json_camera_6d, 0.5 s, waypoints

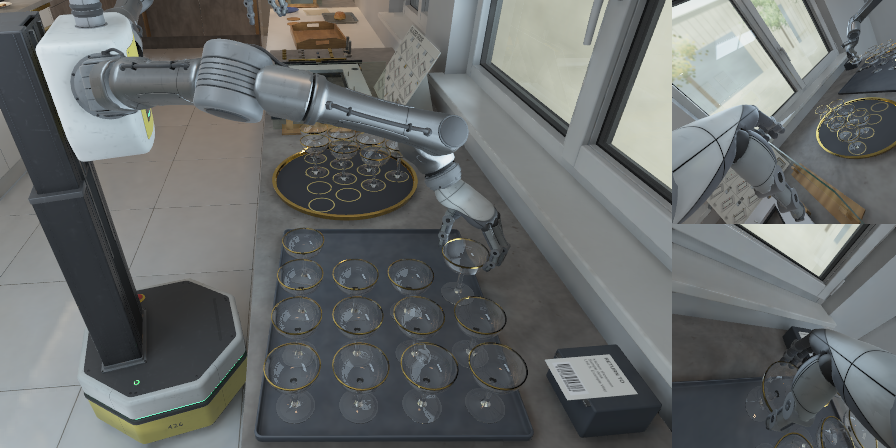R 252 48 879, 1 81 58, 82 33 -47, 76, tips 11 2 134, 25 92 136, 6 98 136, -12 96 131. L -227 -665 1483, 28 85 45, -87 3 48, 104, tips 9 10 133, 25 -112 135, 6 -113 135, -11 -113 131. Base. Camera 704, 0 -81 -58
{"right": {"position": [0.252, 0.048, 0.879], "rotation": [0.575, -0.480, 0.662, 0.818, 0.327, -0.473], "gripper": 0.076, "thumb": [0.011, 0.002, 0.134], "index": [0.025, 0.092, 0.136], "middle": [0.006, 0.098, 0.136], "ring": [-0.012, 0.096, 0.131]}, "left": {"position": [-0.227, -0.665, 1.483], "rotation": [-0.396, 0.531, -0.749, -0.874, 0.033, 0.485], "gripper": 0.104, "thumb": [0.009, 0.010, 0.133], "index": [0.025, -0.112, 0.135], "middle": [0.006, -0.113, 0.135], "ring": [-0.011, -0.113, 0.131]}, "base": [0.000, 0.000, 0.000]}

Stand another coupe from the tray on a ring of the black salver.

{"right": {"position": [0.147, -0.054, 0.989], "rotation": [0.561, -0.479, 0.674, 0.828, 0.326, -0.457], "gripper": 0.061, "thumb": [0.010, 0.014, 0.135], "index": [0.024, 0.085, 0.135], "middle": [0.006, 0.096, 0.135], "ring": [-0.012, 0.094, 0.131]}, "left": {"position": [-0.227, -0.665, 1.483], "rotation": [-0.396, 0.531, -0.750, -0.874, 0.034, 0.485], "gripper": 0.104, "thumb": [0.009, 0.010, 0.133], "index": [0.025, -0.112, 0.135], "middle": [0.007, -0.113, 0.135], "ring": [-0.011, -0.113, 0.131]}, "base": [0.000, 0.000, 0.000]}
